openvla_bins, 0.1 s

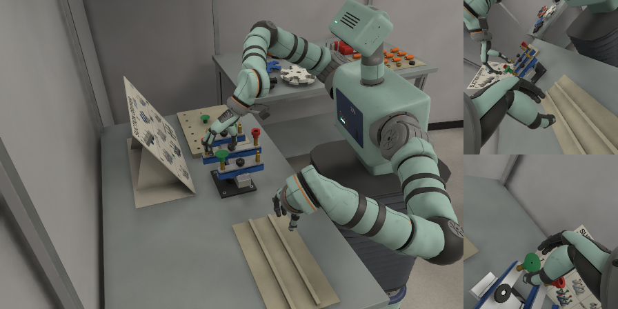R -27 -15 997, 1 81 59, -93 22 -30, 52, tips 13 7 105, 17 72 106, 3 72 106. L 129 151 829, 3 81 58, 31 55 -78, 36, tips 13 -15 104, 18 -64 105, 3 -63 105. Base. Camera 750, -3 -81 -58

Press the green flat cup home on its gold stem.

128 128 128 128 129 127 166 128 128 128 128 128 128 128 128 128 128 128 128 128 128 128 114 128 128 128 128 128 128 128 128 128 128 128 128
